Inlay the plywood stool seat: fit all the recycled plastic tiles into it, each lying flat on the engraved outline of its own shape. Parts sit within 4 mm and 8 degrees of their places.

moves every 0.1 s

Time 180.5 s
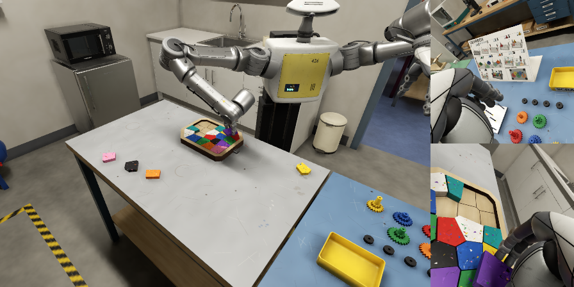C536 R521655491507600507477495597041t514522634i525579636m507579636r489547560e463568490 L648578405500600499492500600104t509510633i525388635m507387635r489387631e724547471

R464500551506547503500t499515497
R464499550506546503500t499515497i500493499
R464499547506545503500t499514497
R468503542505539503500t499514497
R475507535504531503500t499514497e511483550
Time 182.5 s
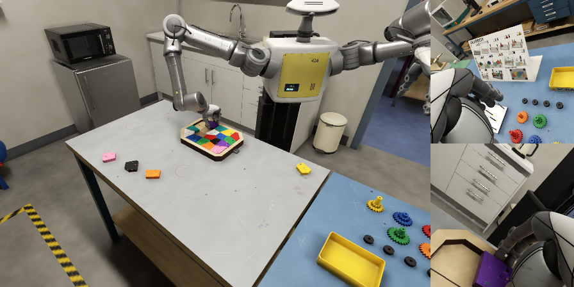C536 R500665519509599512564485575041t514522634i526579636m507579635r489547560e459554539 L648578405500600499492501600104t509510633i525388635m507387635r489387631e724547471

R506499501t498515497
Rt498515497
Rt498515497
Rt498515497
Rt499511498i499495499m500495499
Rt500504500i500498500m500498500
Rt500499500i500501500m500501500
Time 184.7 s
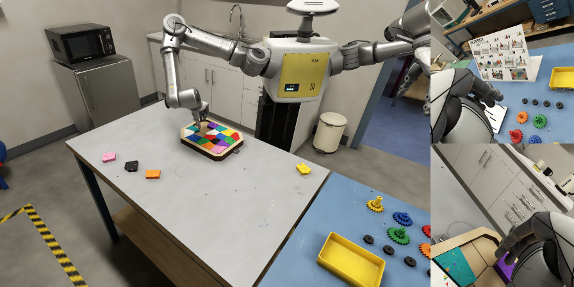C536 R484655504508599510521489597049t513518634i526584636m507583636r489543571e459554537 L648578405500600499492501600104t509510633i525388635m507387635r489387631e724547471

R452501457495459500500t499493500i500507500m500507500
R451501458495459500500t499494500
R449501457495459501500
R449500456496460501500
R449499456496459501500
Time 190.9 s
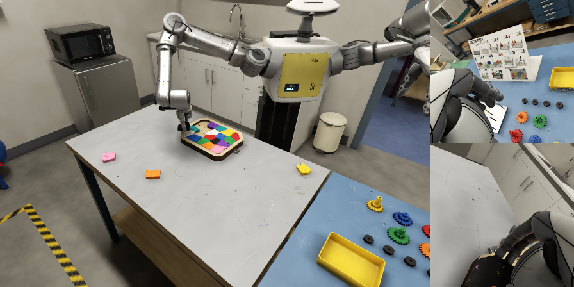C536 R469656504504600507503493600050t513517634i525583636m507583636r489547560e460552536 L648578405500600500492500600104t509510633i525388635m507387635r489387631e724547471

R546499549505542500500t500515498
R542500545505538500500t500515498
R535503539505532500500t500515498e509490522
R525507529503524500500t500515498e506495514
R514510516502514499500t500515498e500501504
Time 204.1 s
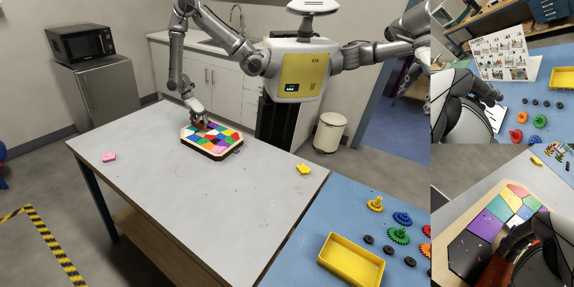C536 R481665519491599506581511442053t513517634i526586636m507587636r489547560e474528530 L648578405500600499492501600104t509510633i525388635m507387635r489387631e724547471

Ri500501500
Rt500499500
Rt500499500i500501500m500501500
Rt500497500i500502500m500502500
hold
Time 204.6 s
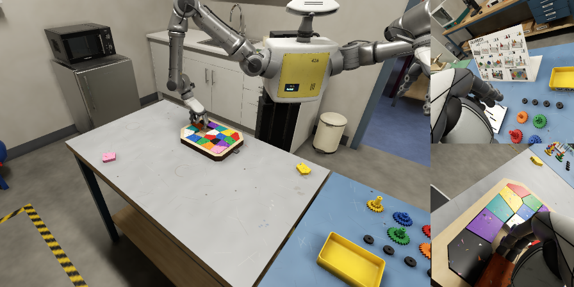C536 R481665519491599506581511442058t513515634i526588635m507589636r489547560e474528530 L648578405500600499492501600104t509510633i525388635m507387635r489387631e724547471

Rt500497500i500501500
Rt500499500m500499500r500498505
R501496502r500497507
R501480502499500498500i499500500r500497507
R501463501498500497500r500499506
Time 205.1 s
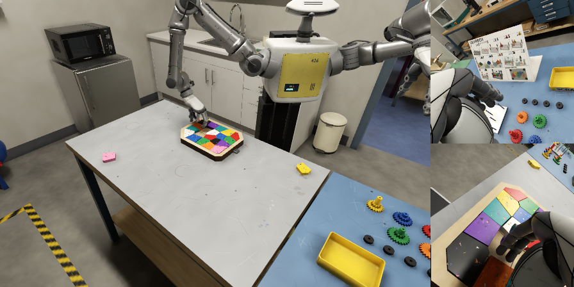C536 R481660519493600505581509442061t512512634i526589635m507589636r489543568e476526531 L648578405500600499492501600104t509510633i525388635m507387635r489387631e724547471

R501453501497500496500
R501453503498500496500e532471498
R500466504499500496500r500500501e523483469
R500484501499500498500e510497452
Rr500500501e502504466
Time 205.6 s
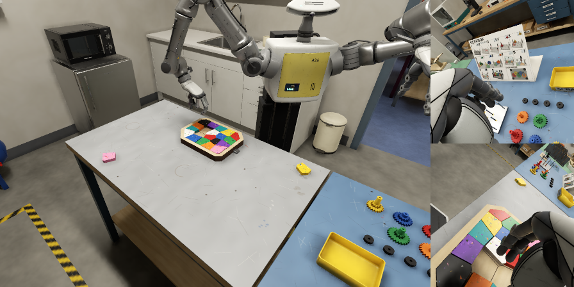C536 R481644519497600502581504442061t512512634i525589635m507589636r489544571e490514521 L649578405500600499492501600104t509510633i525388635m507387635r489387631e724547471

R499500499
hold
hold
hold
hold
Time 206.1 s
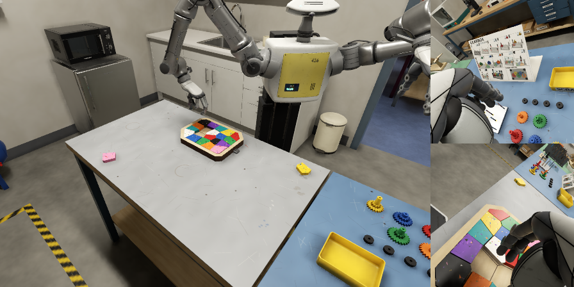C536 R481644519497600502581503442061t512512634i525589635m507589636r489544571e489515519 L648578405500600499492501600104t509510633i525388635m507387635r489387631e724547471

hold
hold
hold
R498500500500501501500
R488503493499504504500
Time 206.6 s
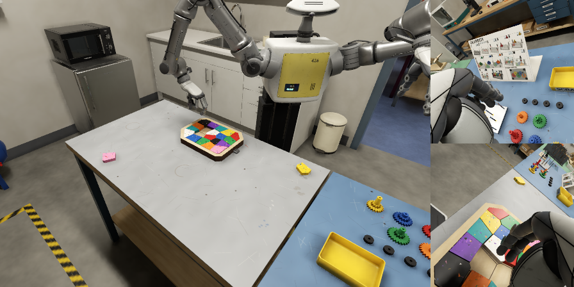C536 R480644518496600502580504441061t512512634i525589635m507589636r489544571e489515519 L648578405500600499492501600104t509510633i525388635m507387635r489387631e724547471

R469509480497510509500
R446513466494518515500
R424513454492525520500
R407508445490533522500
R396500442488541522500
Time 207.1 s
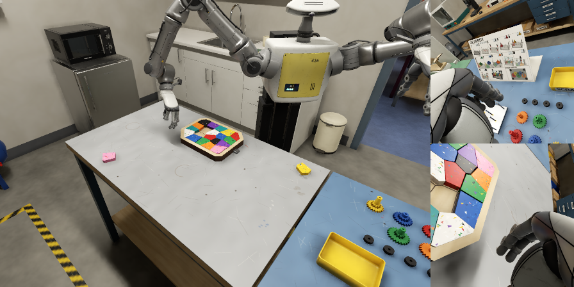C536 R442650496467595499544515412061t512512634i525589635m507589636r489544571e482521523 L648578405500600499492501600104t509510633i525388635m507387635r489387631e724547471

R390490443486548520500e475523519
R393482450484553515500
R403477458483556509500
R417475466482556502500e475532513
R434475472481553495500e476534512
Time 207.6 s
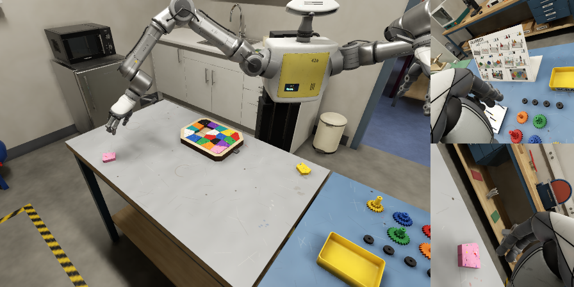C536 R393642474461591515450492414061t512512634i525589635m507589636r489544571e470534528 L648578405500600499492501600104t509510633i525388635m507387635r489387631e724547471

R451477475480548489500e479532506
R467481477481541485500
R482487479484533485500
R493490481487525486500
R499492486490517489500
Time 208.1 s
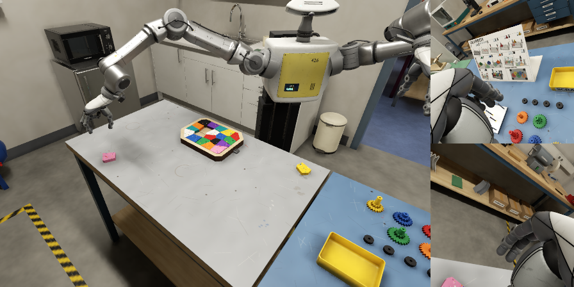C536 R382636461495600503407496463061t512512634i525589635m507589636r489544571e462548528 L648578405500600499492501600104t509510633i525388635m507387635r489387631e724547471

R501494492494510494500
R501497498497504498500
hold
R501499501
hold
R501502501t500499500i500501500m500501500
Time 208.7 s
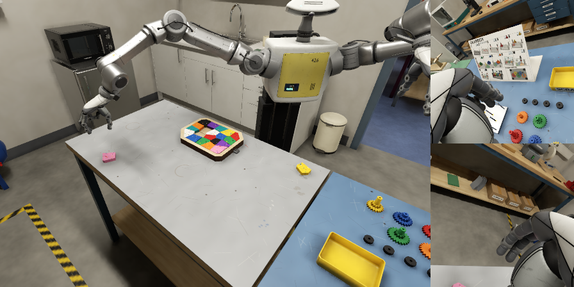C536 R382635460498600499405498469061t512512634i525589635m507589636r489544571e461549527 L648578405500600499492501600104t509510633i525388635m507387635r489387631e724547471

R502518501
R502536501
R502546502
R501546502
R502544501
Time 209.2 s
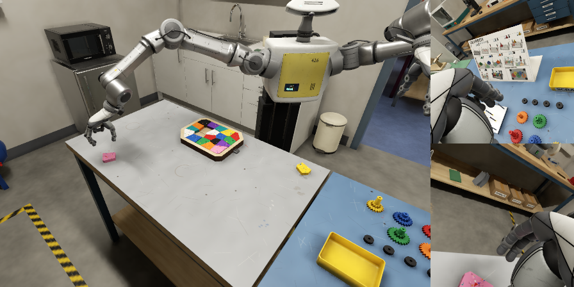C536 R383653460499600499405498469062t512512634i525590635m507590636r489544571e458558523 L648578405500600499492501600104t509510633i525388635m507387635r489387631e724547471

R501540501
R501524501
hold
R501498501
hold
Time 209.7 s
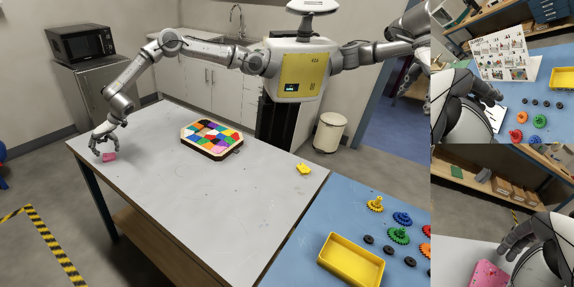C536 R383665460498600499405498469062t512512634i525590635m507590636r489544571e456564521 L648578405500600499492501600104t509510633i525388635m507387635r489387631e725547471

hold
hold
hold
R501498500
hold
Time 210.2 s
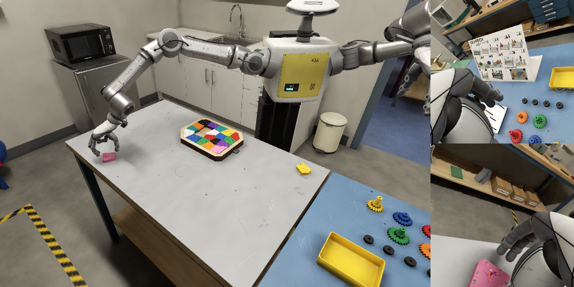C536 R383665459498600499405498469062t512512634i525590635m507590636r489544571e456565521 L648578405500600499492501600104t509510633i525388635m507387635r489387631e724547471

hold
hold
R500507502
R500515502
R500516502
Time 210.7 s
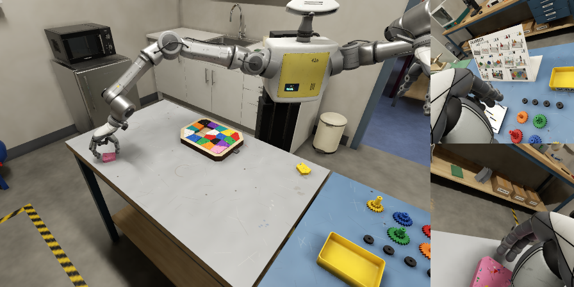C536 R382669460498600499405498469062t512512634i525590635m507590636r489544571e455567520 L648578405500600499492501600104t509510633i525388635m507387635r489387631e724547471

R501510501
R501504501
hold
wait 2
Rt500502500i500498500m500498500
Rt501505500i500495500m500495500
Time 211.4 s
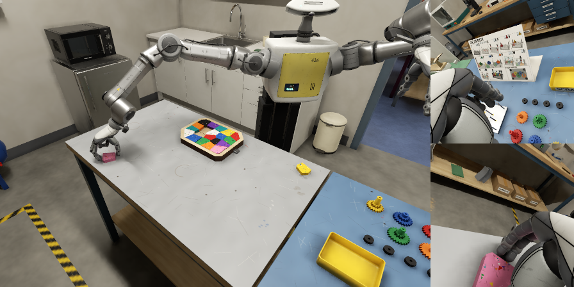C536 R382671460498600499405498469062t512512634i525590635m507589636r489544571e455569519 L648578405500600499492501600104t509510633i525388635m507387635r489387631e724547471

Rm500495500
Rt501504500i500495500m500494500
Rt501504500i500495500m500494500
Rt500499500i500495500m500499500
Rt500501500i501500500m500499499
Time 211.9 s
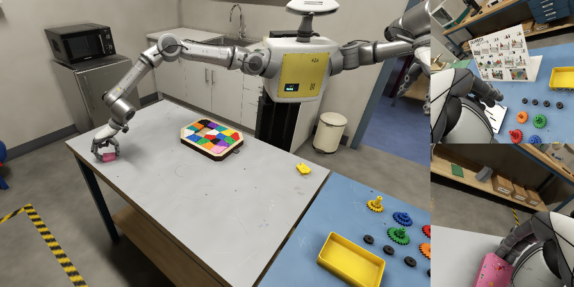C536 R382671460498600499405498469052t513515634i525583635m507583636r489544571e455569519 L648578405500600499492501600104t509510633i525388635m507387635r489387631e724547471

Rt500507500i500499500m500497499r500500499
R501497502t501514498i499497499m500493498r500500497
R501490502t501516498i499494499m500492498
R502482502500501500500t501514498i499493499r500500497
R507471504500504500500t501515498i500492499m500490498r500500497
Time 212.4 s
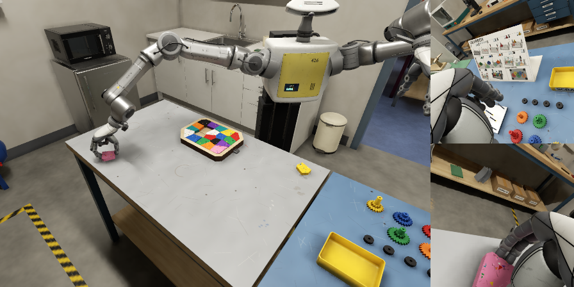C536 R382669460498600499405498469050t513517634i525583635m507583635r489544569e455566520 L648578405500600499492501600104t509510633i525388635m507387635r489387631e724547471

R516465508500510499500t501515498r500500497
R531469516501521498500t501515498r500500497
R546479522502530498500t501515498m499491498r500501497
R555488525502536499500t501515498r500501497
R558494527502539499500t501515498r500501497
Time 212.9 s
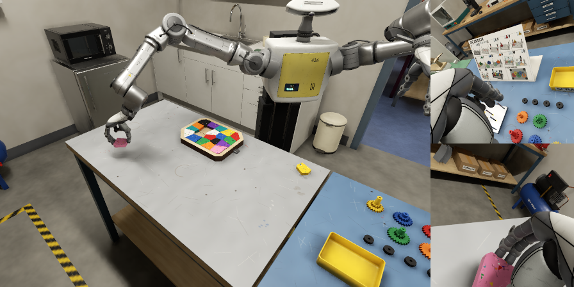C536 R401655468500600499400500510049t513517634i526582635m507583635r489545563e460551525 L648578405500600499492500600104t509510633i525388635m507387635r489387631e724547471

R559497528503541499500t501515498r500501497
R559498529504541498500t501515498
R559499528504540498500t501515498i499493499r500501499e497507500
R559500527504540498500t501515498r500501499
R560500526504540498500t501515498
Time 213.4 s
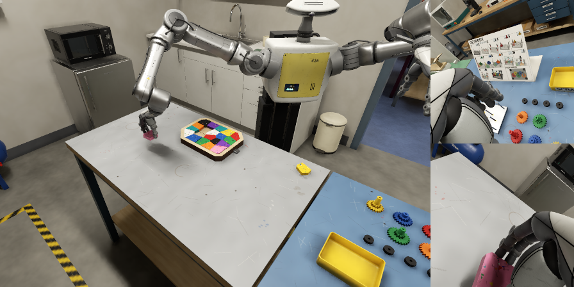C536 R431655482501600502432499574049t513517634i526582635m507583635r489546560e461549526 L648578405500600499492500600104t509510633i525388635m507387635r489387631e724547471

R560500528505540498500t501515498
R560500528505540499500t501515498
R559501528505541499500t501515498
R559500528505541499500t501515498
R561499530505541499500t501515498
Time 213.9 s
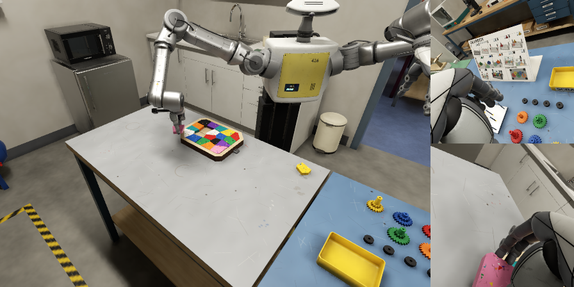C536 R462655496504600507498493600049t513517634i526582635m507583635r489546560e461548526 L648578405500600500492500600104t509510633i525388635m507387635r489387631e724547471

R562499530505540500500t501515498
R560501528505538500500t501515498
R551503524504534500500t501515498
R540506520503528499500t501515498
R525508513502518499500t501515498
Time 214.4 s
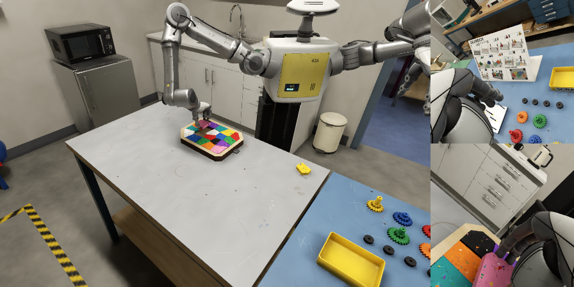C536 R490657509507599510557487581049t513517634i526582635m507583635r489546560e464542529 L648578405500600499492500600104t509510633i525388635m507387635r489387631e724547471

R513510507501509499500t501515498
R505507503t501515498
R502503501500501499500t501515498
Rt501515498
Rt501515498
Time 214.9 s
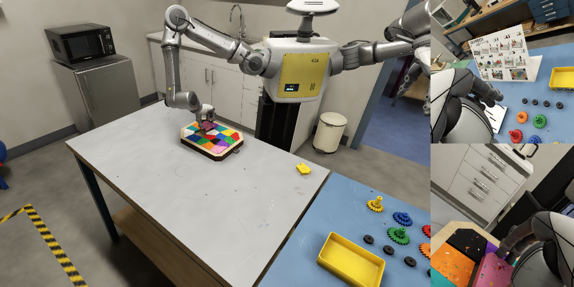C536 R493660510509599511563486576049t513517634i526582635m507583635r489546560e463544528 L648578405500600499492501600104t509510633i525388635m507387635r489387631e724547471

Rt501515498
Rt501515498
R500500501501500499500t501515498
R500502501502500498500t501515497
R500506501502500497500t501515497
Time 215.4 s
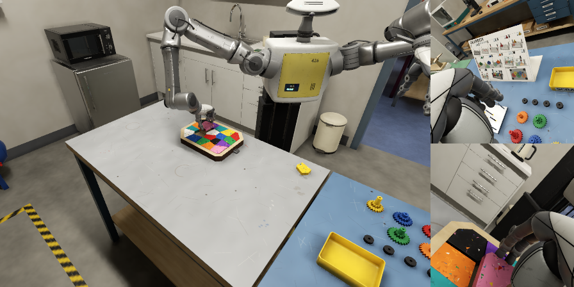C536 R493661510511599513563483576049t513517634i526582635m507582635r489546560e463545528 L648578405500600499492501600104t509510633i525388635m507387635r489387631e724547471

R501512501t501515498
R500512501t501515498
R501507501t501515498m500492498
R501502501t501516498
R502500502t501516498
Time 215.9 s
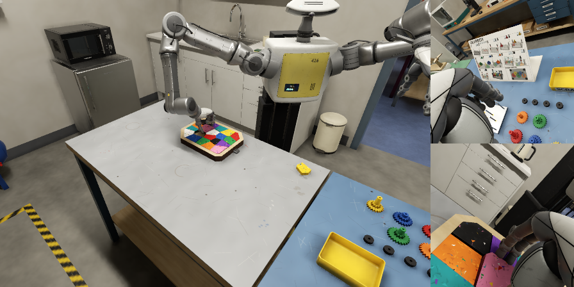C536 R493665510512598513563482576049t513517634i526582635m507582635r489546560e461550526 L648578405500600499492501600104t509510633i525388635m507387635r489387631e724547471

Rt501516498
Rt500516498
Rt500516498
Rt500516498
Rt500516498
Rt500516498
Rt500516498
R501500502t500516498
Rt500516498
Rt500515498
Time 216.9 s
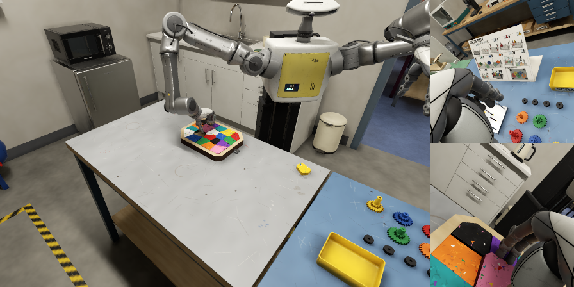C536 R493665510512598513563482576049t513516634i526582635m507582635r489546560e461550526 L648578405500600499492501600104t509510633i525388635m507387635r489387631e724547471

Rt500516498
Rt501516498
Rt501516498
Rt500516498
Rt500514498i499494499m500493499
Rt500506500i500497500m500497500
Rt500499500i500501500m500501500
R501499501
Ri500501500m500501500
Rt500500499i500501500m500501500
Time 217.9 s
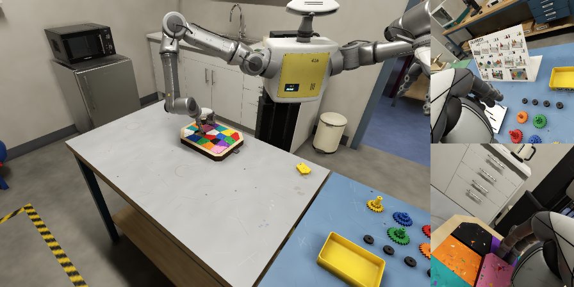C536 R493665510512598513563482576053t513514634i526583635m507583635r489546560e461550526 L648578405500600499492501600104t509510633i525388635m507387635r489387631e724547471

Rt500499500i500502500m500502500
Rt500498500i500503500m500503500
Rm500503500r500499502
Rt500501500i500502500r500499505
Rr500498508
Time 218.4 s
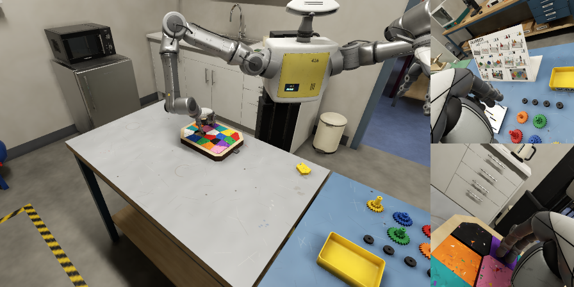C536 R493665510512598513563482576058t512513634i526586635m507587635r489545562e461550526 L648578405500600499492501600104t509510633i525388635m507387635r489387631e724547471

R501491501r500498507
R501480501r500499505
R511475494499494500500r500499503
R525478484497484499500r500500502
R539485474496474498500
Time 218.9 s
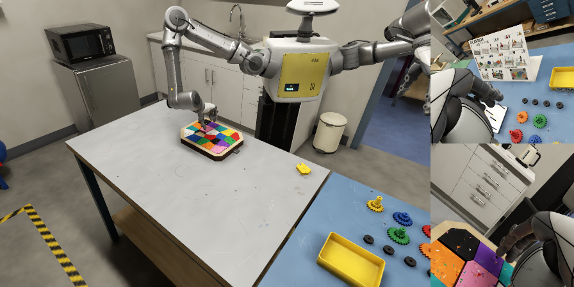C536 R496658508511599513558483580057t513514634i526587635m507587635r489543570e462546527 L648578405500600499491501600104t509510633i525388635m507387635r489387631e724547471

R549494468495467498500t500501500i500499500m500499500r500500501
R553499465495464498500t500503500
R553501463495463498500t500507500i500497500m500497500r500500499e491591433
R553500463495463499500t500501500i500499500m500499500r500500501e510589419 Le500500500
R555499464494463499500
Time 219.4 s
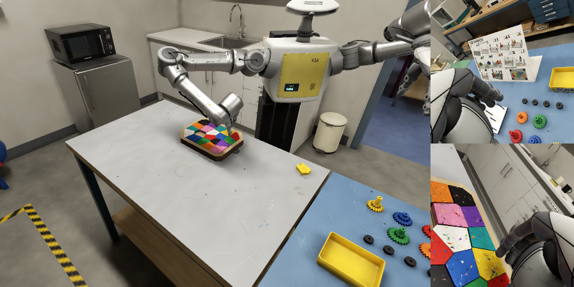C536 R523655489508599509493491599050t513518634i526585635m507585635r489543571e457584500 L648578405500600499492501600104t509510633i525388635m507387635r489387631e724547471

R558499465495463499500t500498500r500500501e547557406
R559500465495463499500e563525405
R559501465496462500500e573496409
R557500466496462500500e580478421
R556499466496463500500e581465435
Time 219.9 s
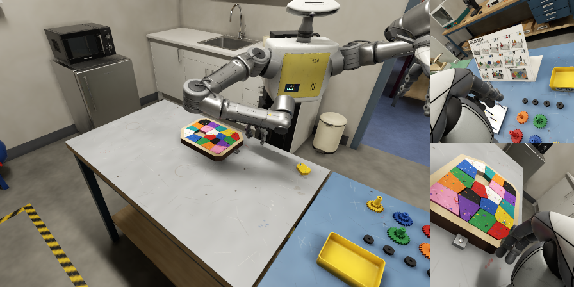C536 R553656469503600506431498572053t513516634i526585635m507585635r489543572e490595453 L648578405500600499491501600104t509510633i525388635m507387635r489387631e724547471

R556499467496463500500e585457448 Le499501499
R555498467496463500500e586449461
R555498466497463500500e587446475
R555498466497463500500e581451486
R554498466497463500500e574464496
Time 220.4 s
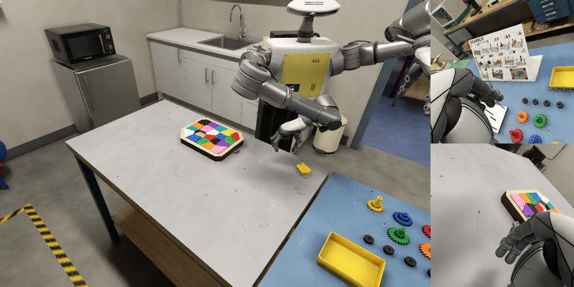C536 R582656450499600502401499512053t513516634i526585635m507585635r489543572e536570434 L649578405500600500492500600104t509510633i525388635m507387635r489387631e724547472

R547504471498467500500e557483499
R536515478498474500500
R522520486499484499500
R508520494
R501514500499499498500
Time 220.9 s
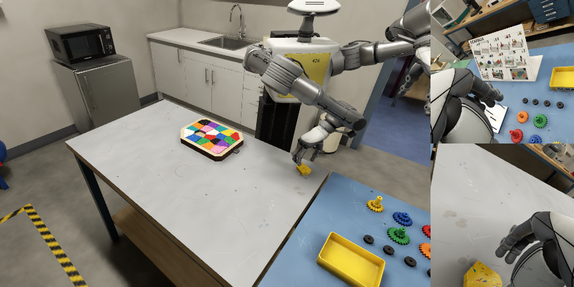C536 R598663439497600500404497473053t513516634i526585635m507585635r489543572e556569433 L649578405500600499492501600104t509510633i525388635m507387635r489387631e724547472

R499506502
hold
hold
hold
hold
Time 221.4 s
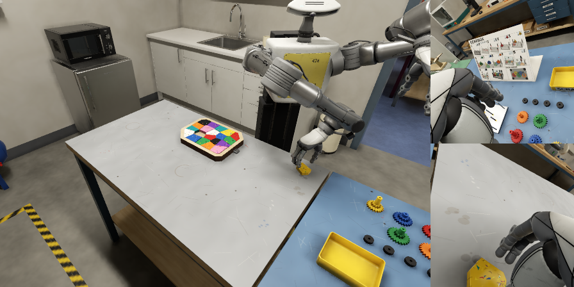C536 R599665440498600499404498473053t513516634i526585635m507585635r489543572e556570433 L649578405500600499492501600104t509510633i525388635m507387635r489387631e724547472

R498500501
hold
R498499501
hold
hold
R498508499
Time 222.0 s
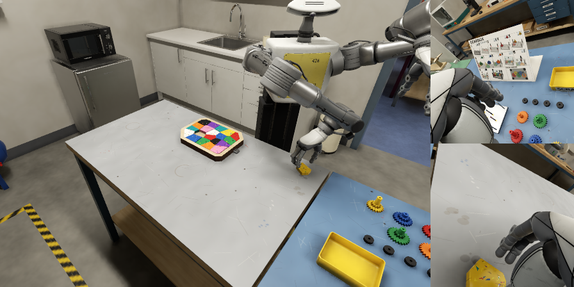C536 R598665440499600499404498473053t513516634i526585635m507585635r489543572e556570433 L649578405500600499492501600104t509510633i525388635m507387635r489387631e724547472

R498516498500499500500
R498516499
R498511500
hold
hold
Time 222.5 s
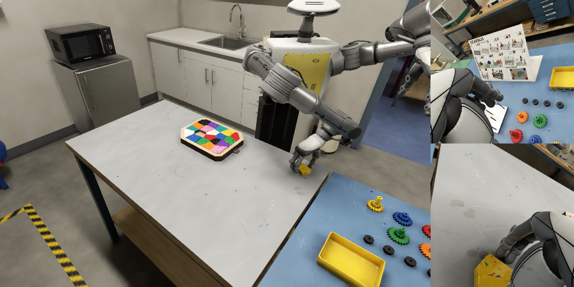C536 R598671439498600499404498472053t513516634i526585635m507585635r489543572e556575433 L649578405500600499492501600104t509510633i525388635m507387635r489387631e724547472

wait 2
Rt500502500i500498500m500498500
Rt501505500i500495500m500495500
hold
Rt501504500i500495500m500495500
Rt501504500i500496500m500495500
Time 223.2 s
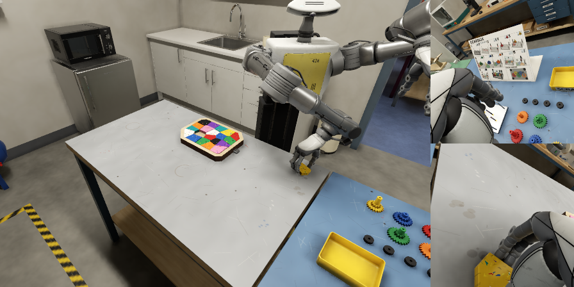C536 R598671439498600499404498472043t514520634i526580635m507580635r489543572e556575433 L649578405500600499492501600104t509510633i525388635m507387635r489387631e724547472

Rt500499500i500499500m500495500
Rt500502500m500499500
Rt500508499i499497500m500498499r500500498
R500498501t501515497i499494499m500496498r500500497
R499491501t501515497i499493499m500494498r500500497
R498481501500501500500t501515497i500492498m500492498r500500497
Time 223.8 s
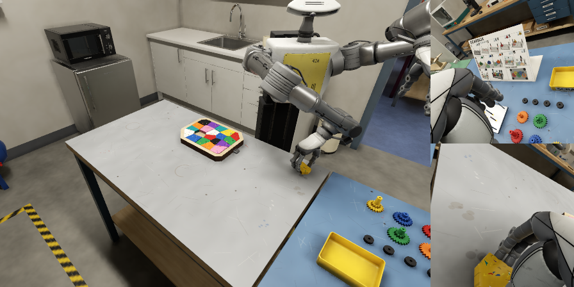C536 R598670439498600499404498472040t514522634i525579635m507579635r489544569e556574433 L649578405500600499492501600104t509510633i525388635m507387635r489387631e724547472

R491470505500506500500t501514498r500500497
R482464511500512500500t501514498r500500497
R465470520500522500500t501514497r500500497
R450483528500532500500t501515497i499493499m499493498r500501497
R441493533500538499500t501515497r500501497e439500507
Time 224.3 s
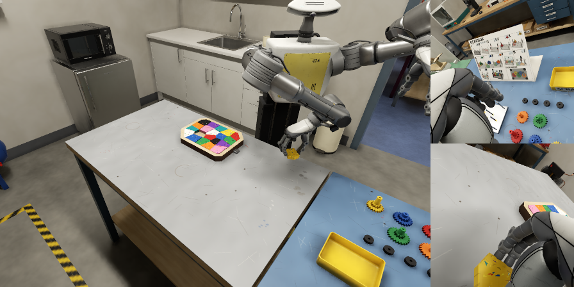C536 R582655448499600498400499509040t514522634i526578635m507578635r489544564e541566434 L649578405500600499492501600104t509510633i525388635m507387635r489387631e724547472

R438498535501539499500t501515497r500501497
R438500535501539500500t501515497
R439500534501540501500t501515497r500501498
R439500534502540500500t501515497
R440499534502540500500t501515497r500502499e419498550
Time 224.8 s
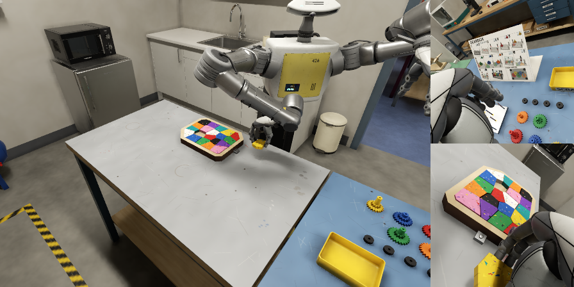C536 R553655463500600499426500567040t514522634i526578635m507578635r489545561e502567447 L649578405500600499492501600104t509510633i525388635m507387635r489387631e724547472

R440500534501539500500t501515497e424495561
R440500534501539500500t501515497
R439500534501539500500t501515497
R438500534502539500500t501515497
R439500534502539500500t501515497
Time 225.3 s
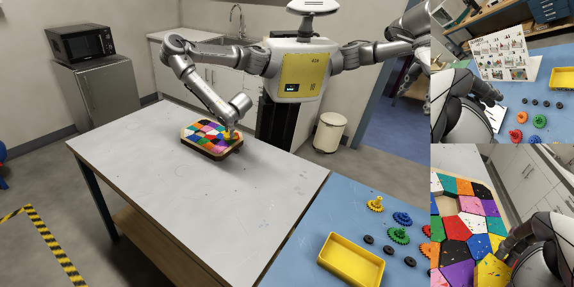C536 R518656482501600501495499600040t514522634i526578635m507578635r489547560e464564489 L648578405500600499492501600104t509510633i525388635m507387635r489387631e724547472

R441500534501539501500t501515497
R443499534501538501500t500515497
R444499534501537501500t500515497
R451502529501532501500t500515497e503494566
R460507522501525501500t500515497
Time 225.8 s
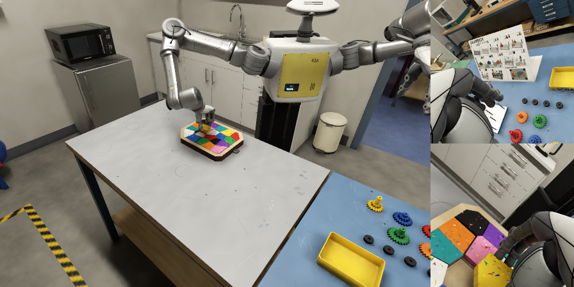C536 R490657498502600502557498582040t514522634i526578635m507578635r489547560e458558537 L648578405500600499492501600104t509510633i525388635m507387635r489387631e724547472

R476511513500515501500t500515497
R489512506500507501500t500515497
R498508502t500515497
Rt500515497
Rt500515497
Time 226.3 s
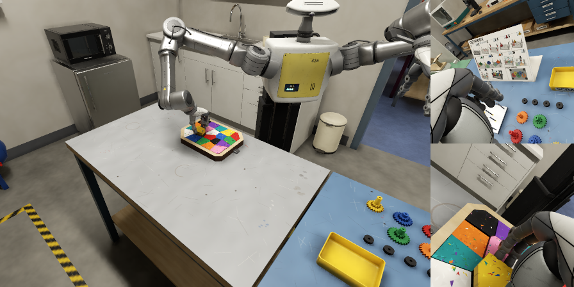C536 R485661500501600502565498576040t514522634i526578635m507578635r489547560e458558541 L648578405500600500492500600104t509510633i525388635m507387635r489387631e724547471

Rt500515497
Rt500515497
Rt500515497
R502499500t500515497
Rt500515497
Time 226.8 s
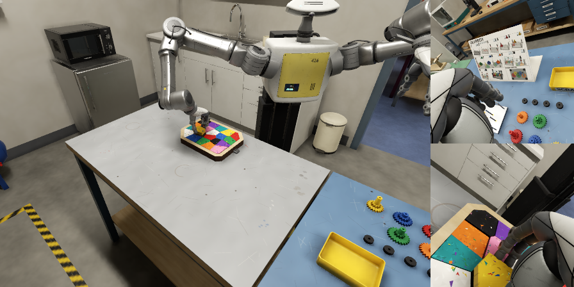C536 R485661500501600502565498576040t514522634i526578635m507578635r489547560e458558541 L648578405500600499492501600104t509510633i525388635m507387635r489387631e724547471

R502498501t500515497
Rt500515497
R501499501t500515497
Rt500515497
R501500500t500515497
R501503500501499501500t500515497
